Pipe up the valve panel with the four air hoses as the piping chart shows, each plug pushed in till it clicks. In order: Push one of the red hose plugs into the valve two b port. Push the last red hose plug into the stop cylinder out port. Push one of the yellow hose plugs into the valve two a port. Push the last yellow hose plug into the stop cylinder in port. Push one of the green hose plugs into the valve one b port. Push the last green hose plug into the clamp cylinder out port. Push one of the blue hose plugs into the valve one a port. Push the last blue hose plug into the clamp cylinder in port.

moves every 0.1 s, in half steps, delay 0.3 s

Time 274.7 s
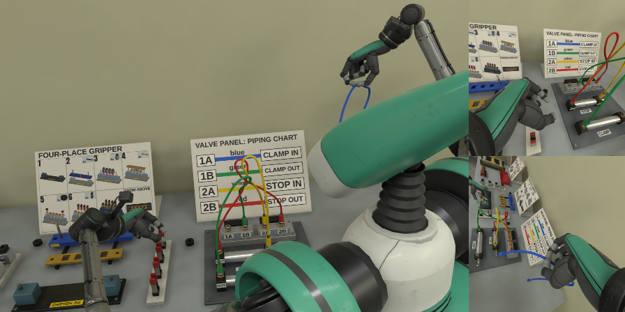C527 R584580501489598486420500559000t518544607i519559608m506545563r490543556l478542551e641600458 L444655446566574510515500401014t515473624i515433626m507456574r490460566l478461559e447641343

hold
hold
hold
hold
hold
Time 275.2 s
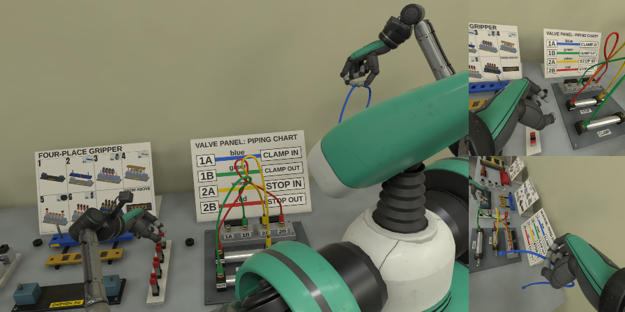C527 R584580501489598486420500559000t518544607i519559608m506545563r490543556l478542551e641600458 L444655446566574510515500401014t515473624i515433626m507456574r490460566l478461559e447641343

hold
hold
hold
hold
hold
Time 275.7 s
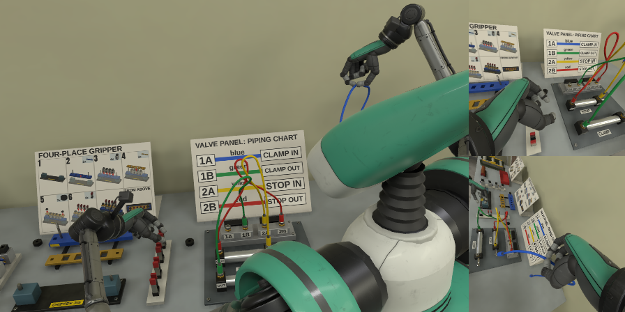C527 R584580501489598486420500559000t518544607i519559608m506545563r490543556l478542551e641600458 L444655446566574510515500401014t515473624i515433626m507456574r490460566l478461559e447641343

hold
hold
hold
hold
hold
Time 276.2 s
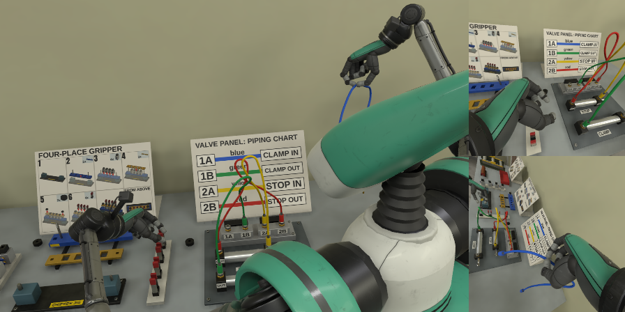C527 R584580501489598486420500559000t518544607i519559608m506545563r490543556l478542551e641600458 L444655446566574510515500401014t515473624i515433626m507456574r490460566l478461559e447641343

hold
hold
hold
hold
hold
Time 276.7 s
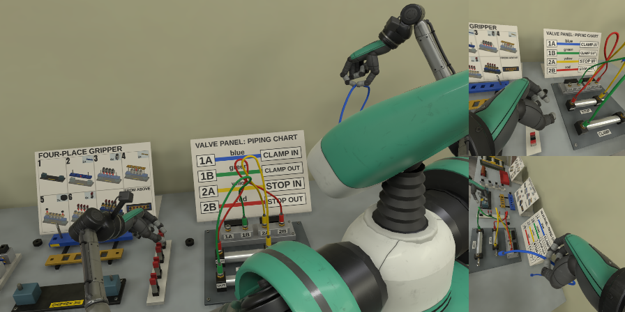C527 R584580501489598486420500559000t518544607i519559608m506545563r490543556l478542551e641600458 L444655446566574510515500401014t515473624i515433626m507456574r490460566l478461559e447641343

hold
hold
hold
hold
hold
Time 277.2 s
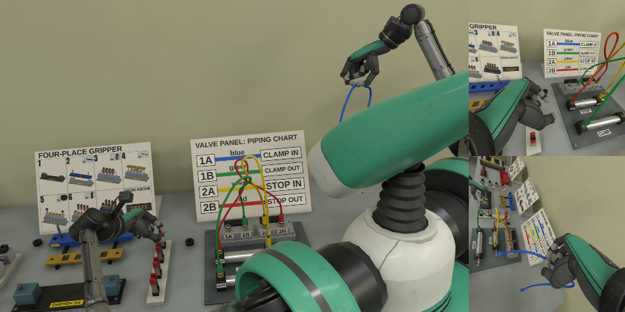C527 R584580501489598486420500559000t518544607i519559608m506545563r490543556l478542551e641600458 L444655446566574510515500401014t515473624i515433626m507456574r490460566l478461559e447641343

hold
hold
hold
hold
hold
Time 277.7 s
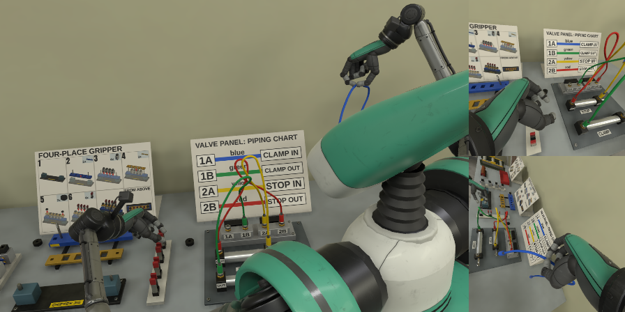C527 R584580501489598486420500559000t518544607i519559608m506545563r490543556l478542551e641600458 L444655446566574510515500401014t515473624i515433626m507456574r490460566l478461559e447641343

hold
hold
hold
hold
hold
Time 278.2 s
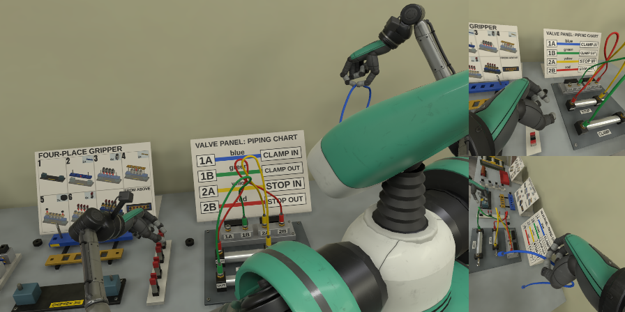C527 R584580501489598486420500559000t518544607i519559608m506545563r490543556l478542551e641600458 L444655446566574510515500401014t515473624i515433626m507456574r490460566l478461559e447641343

hold
hold
hold
hold
hold
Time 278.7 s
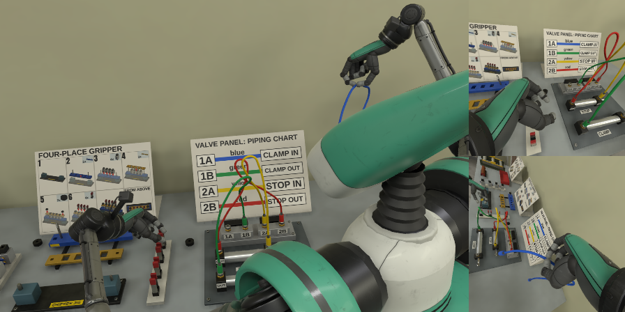C527 R584580501489598486420500559000t518544607i519559608m506545563r490543556l478542551e641600458 L444655446566574510515500401014t515473624i515433626m507456574r490460566l478461559e447641343

hold
hold
hold
hold
hold
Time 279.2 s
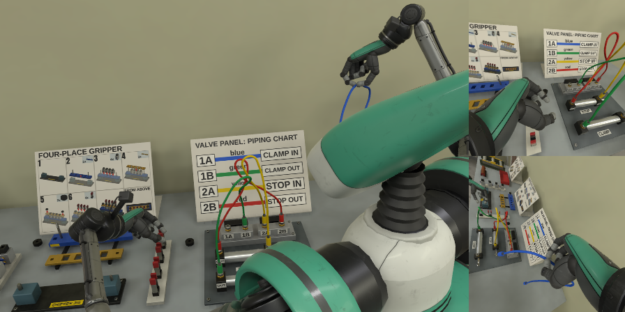C527 R584580501489598486420500559000t518544607i519559608m506545563r490543556l478542551e641600458 L444655446566574510515500401014t515473624i515433626m507456574r490460566l478461559e447641343

B503506500
B510519500
B518533500
B523542501
B524543501
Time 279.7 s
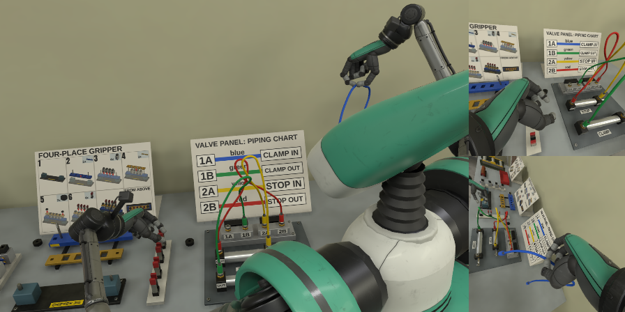C527 R584580501489598486420500559000t518544607i519559608m506545563r490543556l478542551e640600458 L444655446566574510515500401014t515473624i515433626m507456574r490460566l478461559e446641343

B520537501
B513525500
hold
hold
hold
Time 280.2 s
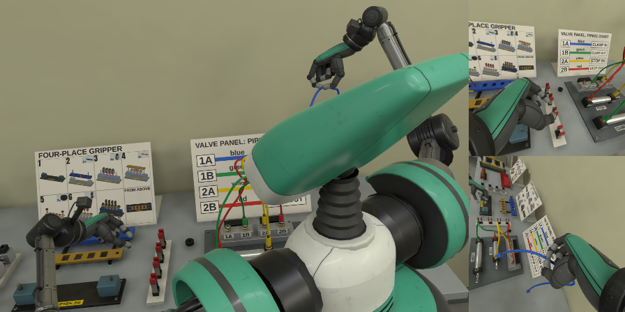C527 R557580499490599486419501559000t518544607i519559608m506545563r490543556l478542551e618600457 L418656444567574510515500401014t515473624i515433626m507456574r490460566l478461559e424641341

hold
hold
hold
hold
hold
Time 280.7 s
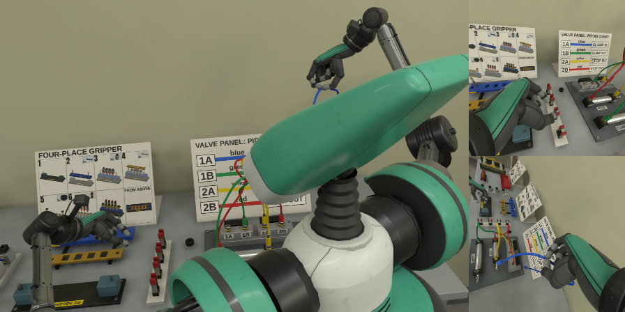C527 R559580499489598486420500559000t518544607i519559608m506545563r490543556l478542551e615600456 L419655444566574510515500401014t515473624i515433626m507456574r490460566l478461559e421641341

hold
hold
hold
hold
hold
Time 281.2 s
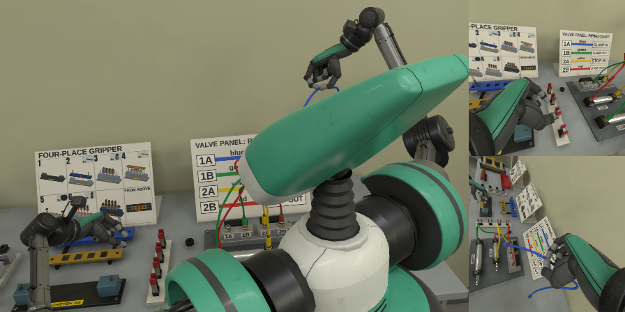C527 R558580499489598486420500559000t518544607i519559608m506545563r490543556l478542551e615600456 L418655444566574510515500401014t515473624i515433626m507456574r490460566l478461559e421641341

hold
hold
hold
hold
hold
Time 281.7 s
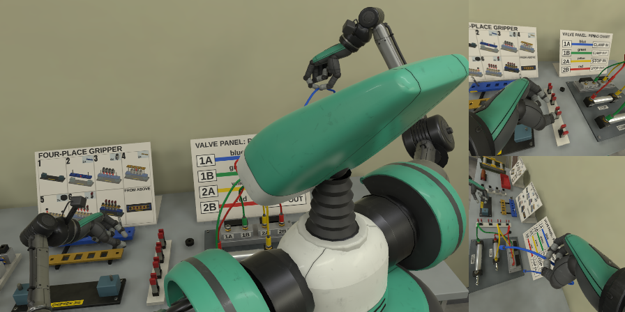C527 R558580499490598486419500559000t518544607i519559608m506545563r490543556l478542551e615600456 L418655444566574510515500401014t515473624i515433626m507456574r490460566l478461559e421641341

hold
hold
R497498501
R493498500
R483496503
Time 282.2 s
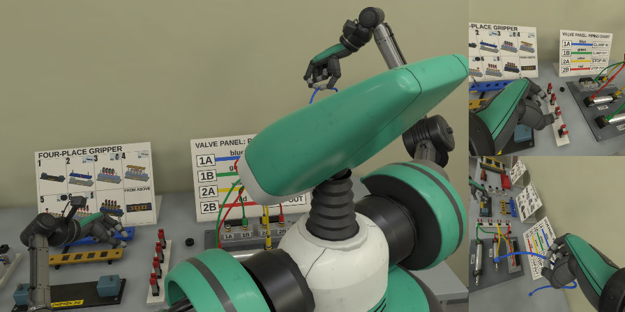C527 R558580499490598486419500559000t518544607i519559608m506545563r490543556l478542551e615600456 L418655444566574510515500401014t515473624i515433626m507456574r490460566l478461559e421641341

R473494504
R463492505e479488510 Le500500500
R457492508e478484507
R448490507e472482510
R439490506
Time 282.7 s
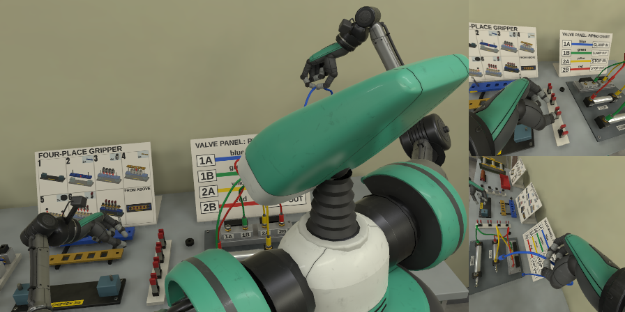C527 R554579500490598485420500559000t518544607i519559608m506545563r490543556l478542551e611599458 L418655444566574510515500401014t515473624i515433626m507456574r490460566l478461559e421641341

R428488503500498500500
R421490504
R414490504502498501500
R411492501502498501500
R410494499502496501500
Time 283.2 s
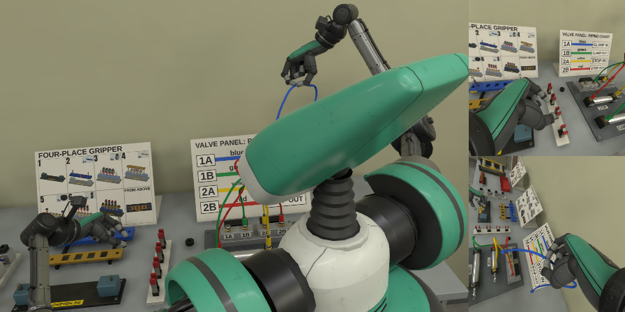C527 R538577501490598485419501558000t518544607i519559608m506545563r490543556l478542551e600594462 L418655444566574510515500401014t515473624i515433626m507456574r490460566l478461559e421641341

R410498496500496500500
R412500493500494500500
R411500490502492501500
R411502487504490501500
R410504484503488499500
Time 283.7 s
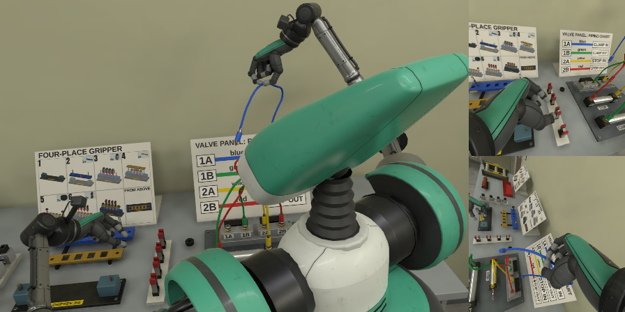C527 R514576502491598485417501556000t518544607i519559608m506545563r490543556l478542551e583590464 L418655444566574510515500401014t515473624i515433626m507456574r490460566l478461559e421641341

R413508484503486499500e443486489
R417510481504484501500e446486488
R423514479506482499500e448488488
R427518476506478499500
R432522472507476500500
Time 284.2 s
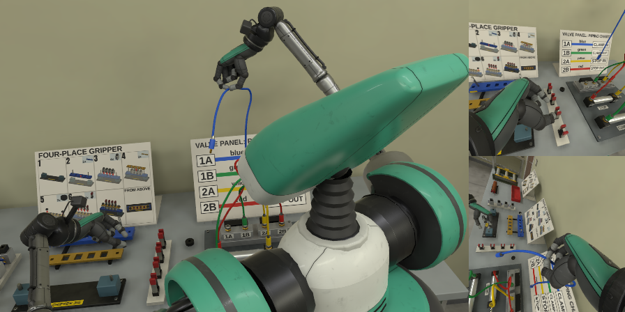C527 R491577498493599486411501546000t518544607i519559608m506545563r490543556l478542551e567586462 L418655444566574510515500401014t515473624i515433626m507456574r490460566l478461559e421641341

R436528470507476500500 Lt500499500i500501500
R443528467506474499500 L502502504
R447530468506474499500 L505504508
R454534468504476501500 L512508515
R460538469504478501500 L516510523
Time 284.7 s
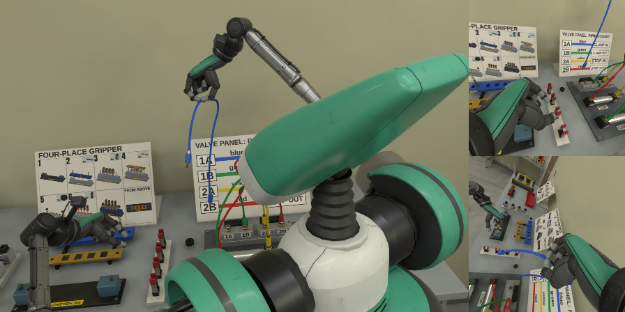C527 R473583492497599490404500527000t519544607i519559608m506545563r490543556l478542551e554586459 L418655444566574510515500401013t515473624i515433626m507456574r490460566l478461559e421641341

R469542470504480501500 L522516531
R475544472504484501500 L524520540
R482548476503486499500 L529526547501500503500
R487550480503488499500 L528524552
R491552485502492501500 L530528553
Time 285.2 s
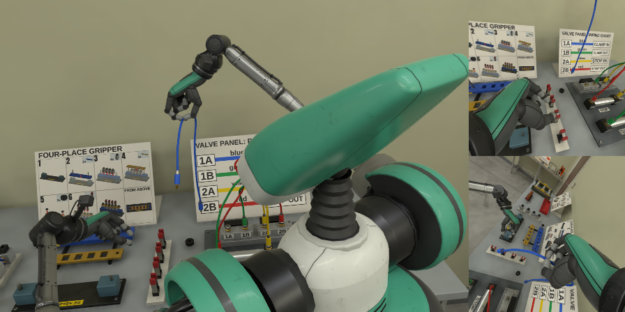C527 R462592484499600494400500508000t519544607i519559608m506545563r490543556l478542551e549591458 L421658449566574510515500401013t515472624i515434626m507456574r490460566l478461559e422642344

R493550488500494500500 L533528552
R495548492500496500500e513524509 L534528551499498502500
R496544495e514524507 L533528552
R499540497 L533528552501500503500
R499534497 L531526551
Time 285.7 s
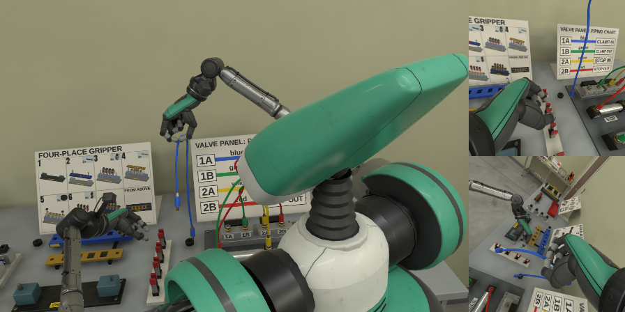C527 R459605479500600496400500499000t519544607i519559608m506545563r490543556l478542551e550600460 L429665462566575509514500401013t515472624i515434626m507456574r490460566l478461559e427644355

R501530498 L530528546
R500526500 L526524544501498503500
R502522501 L522518536
R500516500 L517512528
R500510500 L512508518
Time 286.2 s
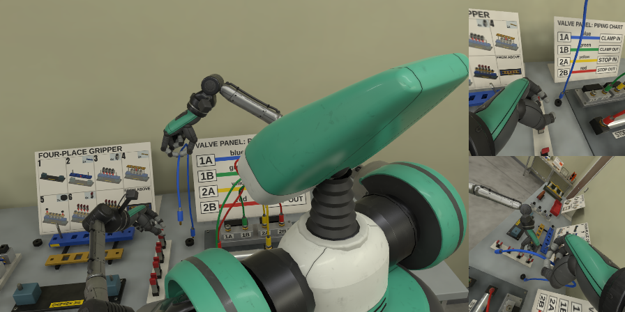C527 R458616479500600496400500498000t519544607i519559608m506545563r490543556l478542551e553606461 L437673476565576509514500401013t515472624i515434626m507456574r490460566l478461559e433645367

L505506510
L502502504
hold
hold
hold
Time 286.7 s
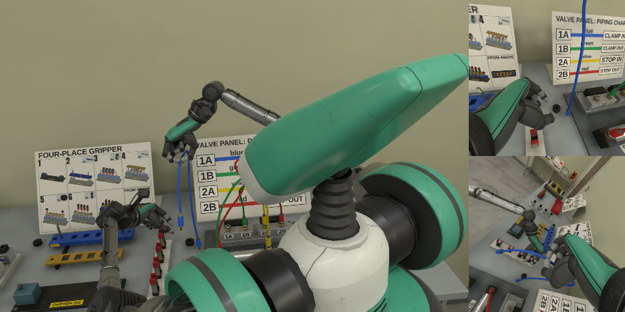C527 R458620479500600496400500498000t519544607i519559608m506545563r490543556l478542551e554609462 L441676482564576510515500401013t515472624i515434626m507456574r490460566l478461559e437644373

hold
hold
R501500498
hold
L504502501499498502500
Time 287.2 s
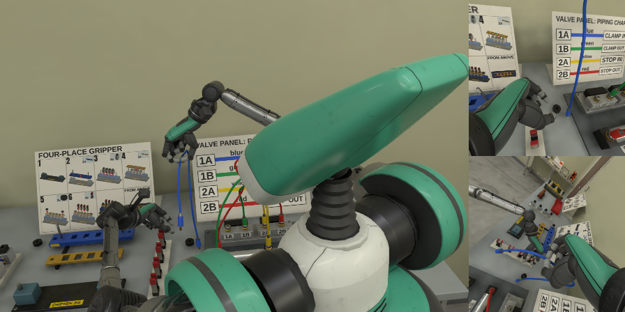C527 R458620479500600496400500498000t519544607i519559608m506545563r490543556l478542551e554608462 L441676482564576510515500401013t515472624i515434626m507456574r490460566l478461559e437644373

L511504502496496502500
L521512504495494504500
L532520506491490506500
L539530509488488511500
L547536512487486513500
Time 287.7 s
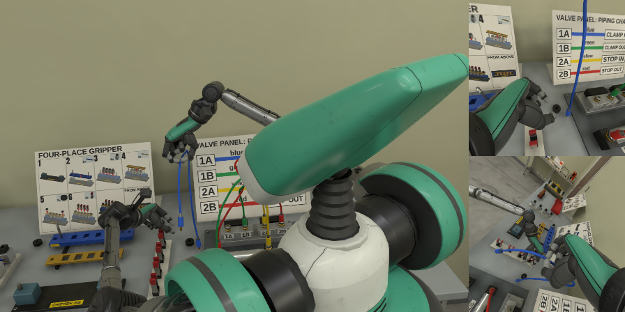C527 R458620479500600496400500498000t519544607i519559608m506545563r490543556l478542551e554609462 L442677483563577510517499401013t515472624i515434626m507456574r490460566l478461559e437645372

L547538512488486511500
L542538508490488508500
L533536505494492506500e508506505
L524534504e507506504
R500498500 L518530502499498502500
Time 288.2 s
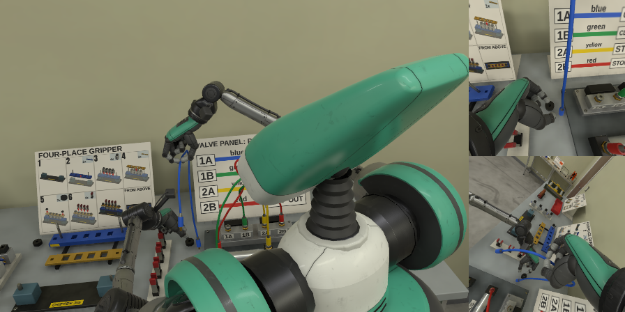C527 R458620479500600496400500498000t519544607i519559608m506545563r490543556l478542551e554609462 L452685485555583508527491404013t515472624i515434626m507456574r490460566l478461559e439647373

L518526502
L513518502
L509510501
L503506499
L501502498
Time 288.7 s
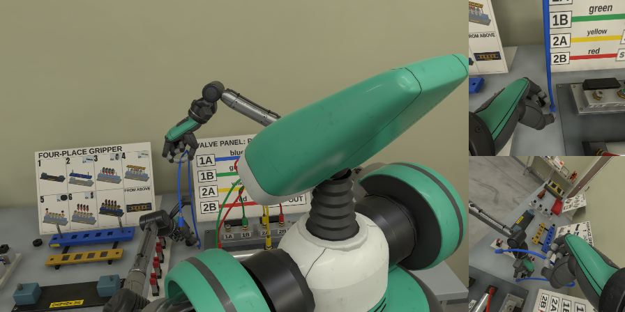C527 R458620479500600496400500498000t519544607i519559608m506545563r490543556l478542551e554609462 L459695486553585508531489406013t515472624i515434626m507456574r490460566l478461559e442649374

hold
hold
hold
L502498497t499498500i500504500
Lt499496500i500506500
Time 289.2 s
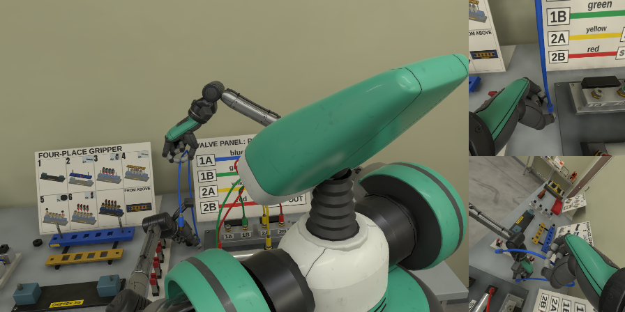C527 R458620479500600496400500498000t519544607i519559608m506545563r490543556l478542551e554609462 L459696486553585508531489406013t515472624i515434626m507456574r490460566l478461559e443650374

Lt500496500i501506500
Lt500496500i501507500
L500500500t500496500i501506500
Lt500498500i500503500
Lt501494498i501507497m500501500r500500499
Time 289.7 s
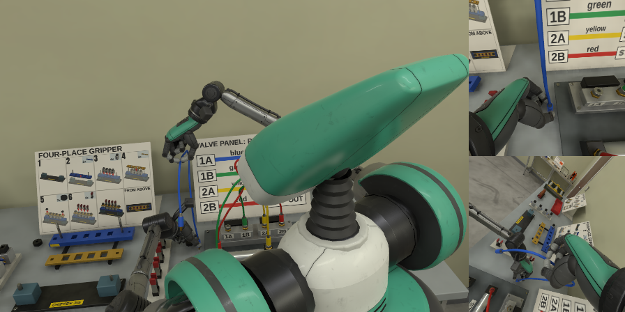C527 R458620479500600496400500498000t519544607i519559608m506545563r490543556l478542551e554609462 L459696486553585508532489406005t515469624i516440626m507456574r490460566l478461559e442650374

Lt501487496i502513495m500500497r500500497l501500498
Lt502482494i503517493
Lm500500497r500500497l501499497
Li503517493m500500497r500500497
Lm500500497r500500497l500500498
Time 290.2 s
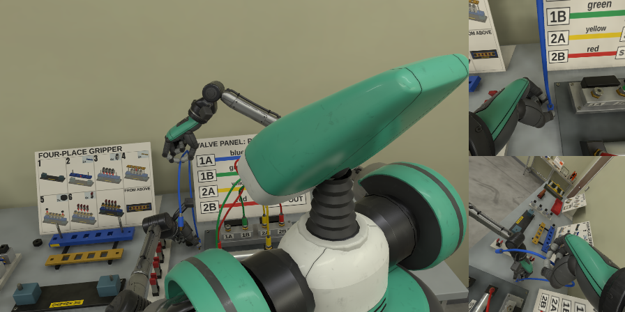C527 R458620479500600496400500498000t519544607i519559608m506545563r490543556l478542551e554609462 L459696486553585508532489406003t515467624i516443626m507456572r490460564l479461558e442650374

Lm500500497r500500497l500500498
Rt500508495i501492496
R500494500t500509494i501491495 L501494498m500500497r500500497l500499498
R498488499 L501486498500502500500
R498474499i502490495 L503474499503504499500m500500497r500499498l500499498
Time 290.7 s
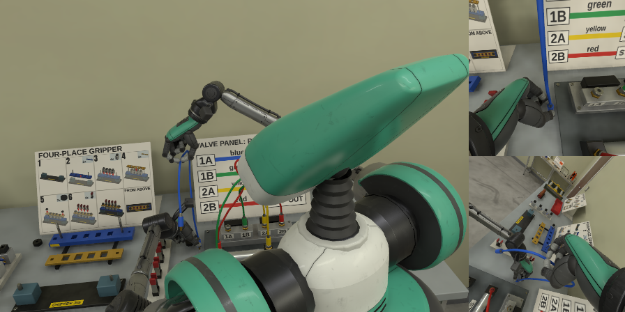C527 R458620479500600496400500498000t519544607i519559608m506545563r490543556l478542551e554609462 L459696486553585508531489406002t515467624i516443625m507456568r490460560l479460554e442650374

R502462501t501509494 L506462502503504499500
R511450502 L514450504504506501500m500499498r499499499l500499498
R517442504 L522442507504508501500
R524440506 L533442507507510500500
R532444509 L542446506507510500500m500500499r500499499
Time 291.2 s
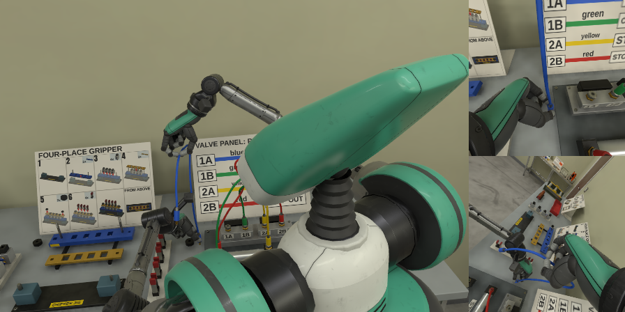C527 R459612479500600496400500498000t519544607i520559608m506545563r490543556l478542551e552604461 L461688486553585508529491405003t515467624i516443625m507456564r490459557l478459552e441648374

R541452510 L549456508507510500500
R547458509 L556464510506510499500
R549470508e534488510 L560476511506510499500
R549482508 L559484512506508499500
R542492506 L551494510504506501500
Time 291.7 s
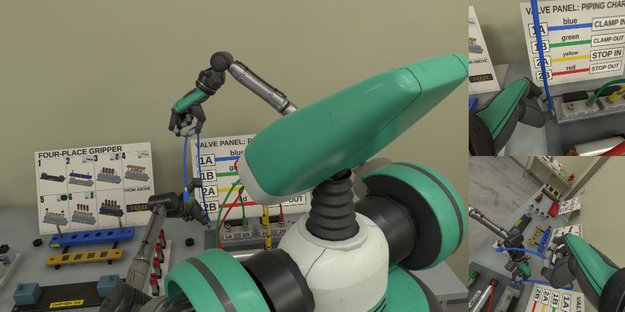C527 R468599481500600496400500498000t519544607i520559608m506545563r490543556l478542551e556598462 L472676488554584508520497402003t515467624i516443625m507455563r490458556l478458551e442646376

R533498505 L539500506
R521504501 L526506505503502499500
R512506500 L513506502
L504504501500500500500
hold
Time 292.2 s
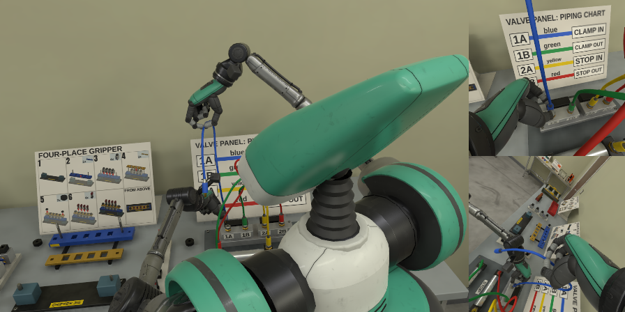C527 R478597483500600496400500498000t519544607i520559608m506545563r490543556l478542551e563599464 L484674490554584508515500401003t515467624i517443625m507455563r490458556l478458551e446647379

hold
hold
hold
hold
hold
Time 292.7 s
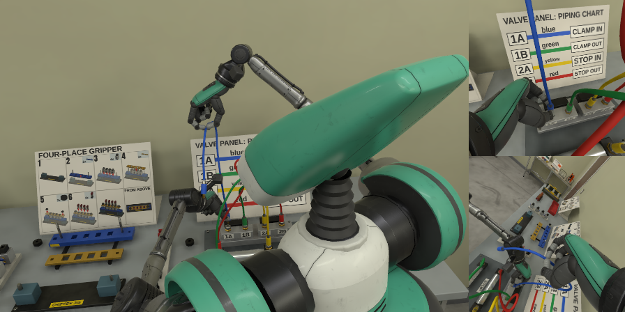C527 R478598483500600496400500498000t519544607i520559608m506545563r490543556l478542551e564600464 L485675490554584508515500401003t515467624i517443625m507455563r490458556l478458551e446648379

hold
L496504502497500501500
L494508506496500499500
L495510504
L499510502t502482494i502516494r500499500
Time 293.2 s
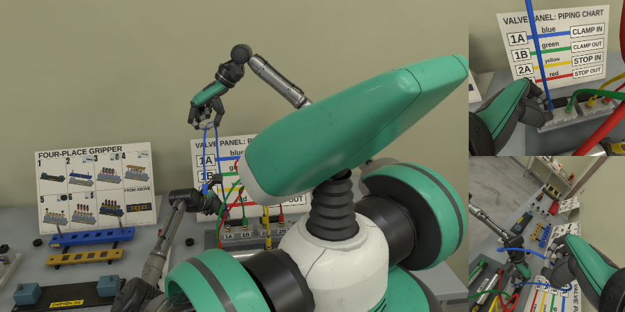C527 R478598483500600496400500498000t519544607i520559608m506545563r490543556l478542551e564600464 L485675490554584508515500401003t515467624i517443625m507455563r490458556l478458551e446648379

L500512500
L501510498
L499510497
L498508499499500502500
hold
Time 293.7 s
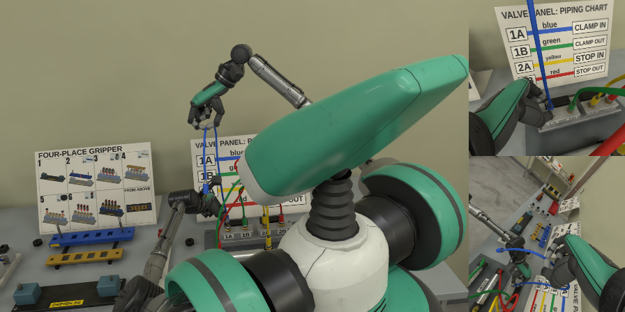C527 R478598483500600496400500498000t519544607i520559608m506545563r490543556l478542551e564600464 L484678491554584507515498401003t515466624i516443626m507455563r490457556l478458551e447648380

L500504500
hold
L500504500
hold
hold
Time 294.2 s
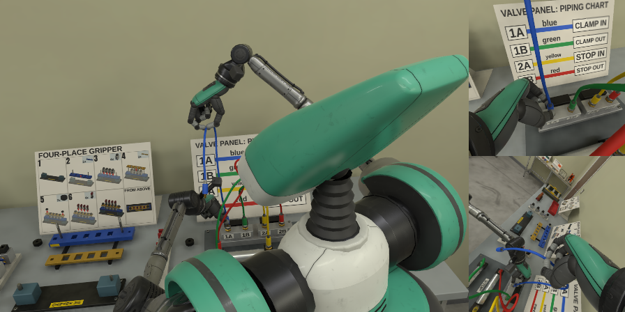C527 R478598483500600496400500498000t519544607i520559608m506545563r490543556l478542551e564600464 L484679491554584506515498401002t516466624i516442626m507455563r490457556l478458551e447648380

hold
hold
Lt501482494i503519493
Lt501481493i503520492
L501506498i504520492
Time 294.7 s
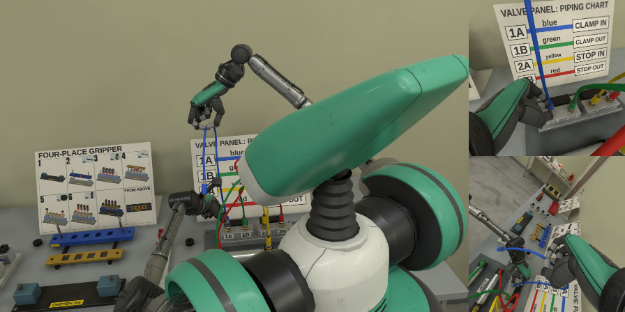C527 R478598483500600496400500498000t519544607i520559608m506545563r490543556l478542551e564600464 L484679491554584506515498401002t516466624i516442626m507455563r490457556l478458551e447648380

L502508497e497498498
L502510497
L501510498
L500514500
L500516500t503482493i497521490
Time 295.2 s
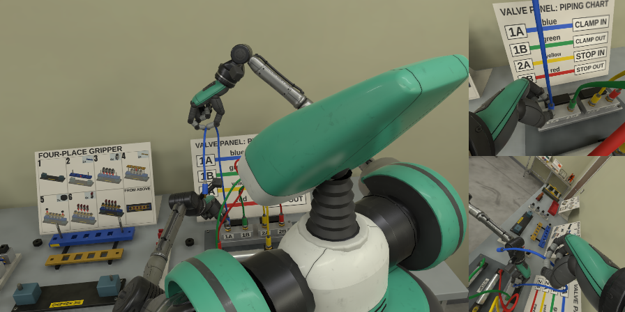C527 R478597483500600496400500498000t519544607i520559608m506545563r490543556l478542551e564600464 L484680491554584506515498401001t515466624i522443626m507455562r490457556l478458551e447647380

L502518501
L502522501t504482494i498521491
L498524499t505481494i502519492
L499522497
R499500502 L501516498
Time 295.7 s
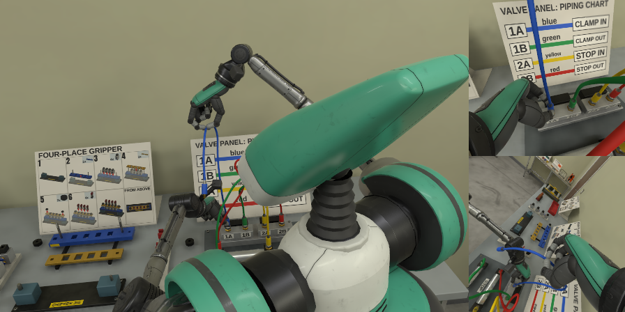C527 R478597483500600496400500498000t519544607i520559608m506545563r490543556l478542551e564600464 L484680491554584507515498401002t515466624i517443626m507455562r490457556l478458551e447648380

hold
hold
hold
L499500502500500500500
hold
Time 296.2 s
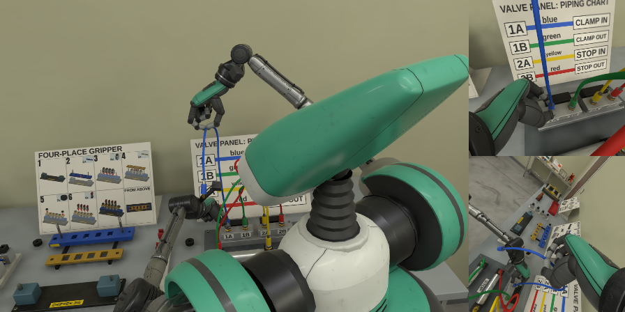C527 R478597483500600496400500498000t519544607i520559608m506545563r490543556l478542551e564600464 L483681491554584507515498401002t517466624i520443626m507455562r490457556l478458551e447648380

hold
hold
L500500500
Lt504480493i500519492
hold
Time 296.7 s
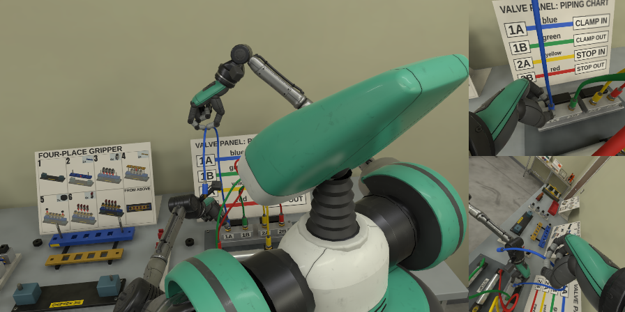C527 R478598483500600496400500498000t519544607i520559608m506545563r490543556l478542551e564600464 L483681491554584507515498401002t516467624i519443626m507455562r490457556l478458551e447648380

hold
hold
hold
L500500500
hold
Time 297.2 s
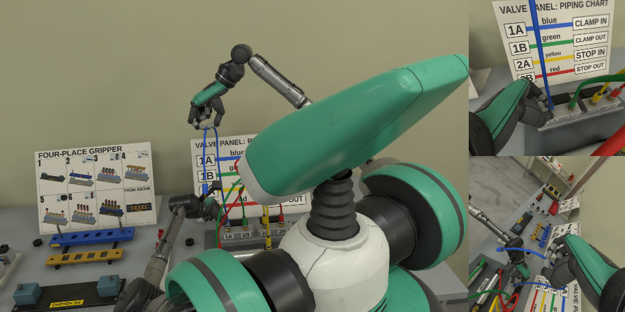C527 R478598483500600496400500498000t519544607i520559608m506545563r490543556l478542551e564600464 L484681491554584507515499401002t516467624i516443626m507455562r490457556l478458551e447648380

hold
hold
Lt503487496i502512496
Lt501497499i501503499
Lt500501500i500499500
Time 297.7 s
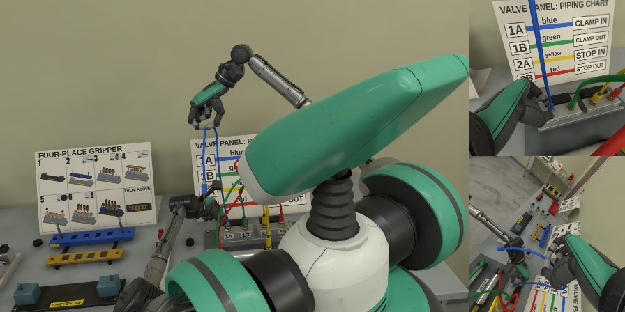C527 R478598483500600496400500498000t519544607i520559608m506545563r490543556l478542551e564600464 L484681491554584507515498401002t516467624i516443626m507455562r490457556l478458551e447648380

Lt500501500
Lt500502500i499498500
Lt500502500i499498500
Lt500507500i499492500m500500502r500501502l500501501
Lm500503504r500502504l501503503
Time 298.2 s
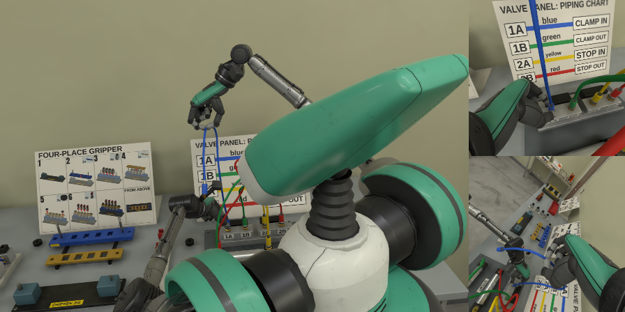C527 R478598483500600496400500498000t519544607i520559608m506545563r490543556l478542551e564600464 L484681491554584507515498401006t516469624i516441626m507455562r490457556l478458551e447648380

Lt500503500m500500505r500501503l501502505
Lt499500500m500502505r500501506l500501503
L500500500t499499500m499500507l500500502
L497506498r500501505l500500502
L493506496497500501500m499499504r500500502
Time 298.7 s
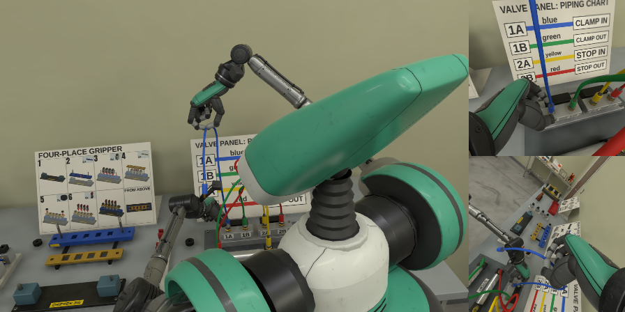C527 R478598483500600496400500498000t519544607i520559608m506545563r490543556l478542551e564600464 L484681491554584507515498401015t516475624i515433626m507456568r490459561l479461555e447648380

R499500494500498500500 L487492494r500500502l500500502
R500500488 L484474492501500498500l500500502
R501500479 L476464482502500497500m500500501
R507498471503498499500 L469460470502502494500l501500502
R511498462504496501500 L462458456502502489500
